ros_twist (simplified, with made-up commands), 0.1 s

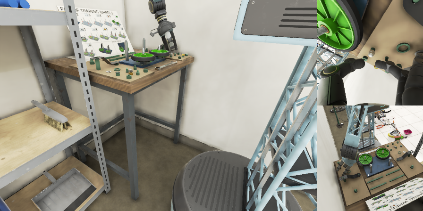R 552 -361 854, -48 4 -88, 38 -89 -25, 25, tips 0 -25 158, 30 123 158, 0 23 160, -30 125 156. Base. Camera 146 586 1012, 40 -78 -49, -88 -48 3

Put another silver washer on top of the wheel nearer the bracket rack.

twist: {linear: {x: -0.010, y: 0.004, z: 0.002}, angular: {x: 0.00, y: 0.00, z: 0.00}}
gripper: {position: 0.025}
thumb: {thumb_x: 0.000, thumb_y: 0.000, thumb_z: 0.000}
index: {index_x: 0.000, index_y: 0.003, index_z: -0.014}
middle: {middle_x: 0.000, middle_y: 0.000, middle_z: 0.000}
ring: {ring_x: 0.000, ring_y: 0.000, ring_z: 0.000}
cmd_vel: {linear: {x: 0.000, y: 0.000}, angular: {z: 0.00}}
